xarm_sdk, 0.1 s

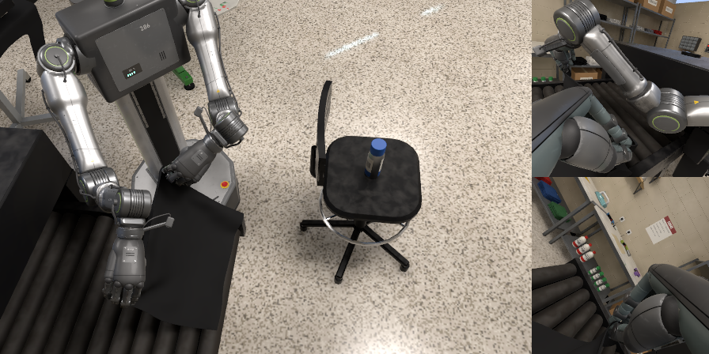R 860 -446 1108, 9 -49 -87, 88 -36 29, 0, tips 18 45 149, 25 60 150, 5 60 150, -15 57 145, -33 60 130. L 573 -166 1111, -59 -43 -68, -49 86 -13, 0, tips 17 -47 149, 25 -62 150, 5 -58 150, -15 -57 145, -33 -60 130. Camera 1396 -335 2145, -48 30 -82, 61 79 -7
right.set_servo_cartesian([859.6, -445.6, 1107.9, 161.3, 23.5, 60.1])
right.set_gripper_position(0)
right.move_thumb(18.4, 45.4, 148.7)
right.move_index(24.7, 60.2, 149.6)
right.move_middle(4.9, 60.3, 150.0)
right.move_ring(-14.9, 57.4, 145.1)
right.move_little(-32.7, 59.5, 129.7)
left.set_servo_cartesian([573.3, -165.5, 1111.4, -169.5, -45.9, -158.2])
left.set_gripper_position(0)
left.move_thumb(17.4, -47.1, 149.0)
left.move_index(24.7, -62.1, 150.1)
left.move_middle(5.1, -58.3, 150.2)
left.move_ring(-15.0, -57.0, 145.1)
left.move_little(-33.0, -59.5, 130.2)

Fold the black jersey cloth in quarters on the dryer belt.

right.set_servo_cartesian([850.6, -454.7, 1080.5, 161.3, 25.7, 57.1])
right.move_thumb(19.7, 64.0, 142.4)
right.move_index(24.3, 49.7, 145.4)
right.move_middle(4.9, 54.9, 147.3)
right.move_little(-32.6, 59.8, 129.6)
left.set_servo_cartesian([563.2, -174.7, 1087.8, -167.4, -51.5, -164.8])
left.move_thumb(19.2, -65.8, 142.5)
left.move_index(24.5, -51.2, 145.9)
left.move_middle(5.5, -52.4, 147.1)
left.move_little(-32.2, -60.2, 130.2)
